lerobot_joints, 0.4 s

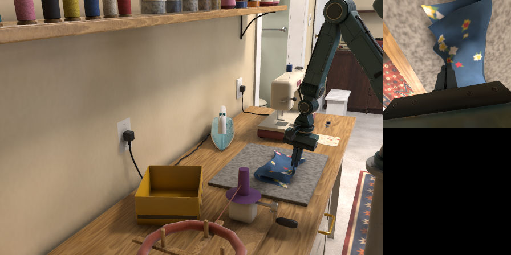R joints 16 33 139 -1 0 77, 317 -82 51, 14 -1 -99, 99 -5 14, 2. Camera 65 1157 608, 45 -83 -32, -88 -47 -3
{"j1.pos": 15.8, "j2.pos": 32.8, "j3.pos": 138.9, "j4.pos": -1.5, "j5.pos": 0.4, "j6.pos": 77.4, "grip.pos": 2}

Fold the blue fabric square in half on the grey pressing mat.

{"j1.pos": 17.1, "j2.pos": 34.9, "j3.pos": 142.8, "j4.pos": -2.8, "j5.pos": -9.2, "j6.pos": 75.0, "grip.pos": 0}
